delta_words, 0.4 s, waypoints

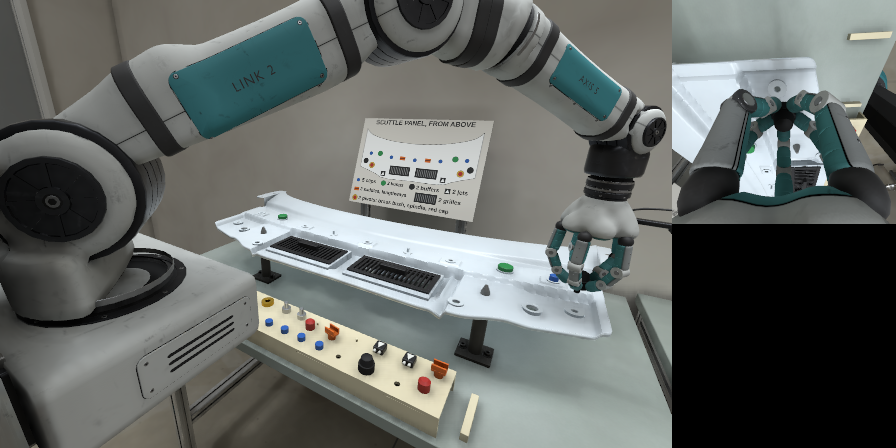R 434 272 505, 0 100 1, -100 0 -1, 23, tips 0 -19 146, 18 -6 145, 12 15 146, -12 16 146, -19 -6 145. Base. Camera 485, 0 33 95, 100 -1 0

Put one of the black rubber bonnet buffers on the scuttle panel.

R right 12 down 4 away 6 ccw 2 close 14t500527482i466511473m477468470r523469471l535512472 B500500500
